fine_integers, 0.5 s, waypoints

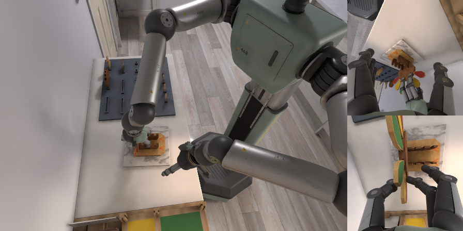R 604 -93 159, -4 -25 -97, -88 47 -8, 8, tips 0 -17 145, 23 44 149, 0 9 144, -23 43 149. L 503 86 184, 10 -41 -90, 97 24 0, 126, tips 0 76 145, 23 -74 147, 0 -74 147, -23 -74 147. Base. Camera 725 344 954, -34 -48 -81, -84 53 4
60358,-9332,15935,15047,-25545,2913,821,0,-1660,14517,2303,4370,14886,0,931,14369,-2303,4322,14906,50324,8604,18384,17063,21820,-3828,12610,0,7574,14486,2303,-7407,14654,0,-7407,14654,-2303,-7407,14654,0,0,0

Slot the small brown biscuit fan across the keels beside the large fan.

60360,-9335,15935,15046,-25542,2915,5423,0,-3774,14527,2303,9795,13263,0,3657,14650,-2303,10145,13057,50322,8601,18385,17070,21827,-3812,12610,0,7574,14486,2303,-7407,14654,0,-7407,14654,-2303,-7407,14654,-4,5,4
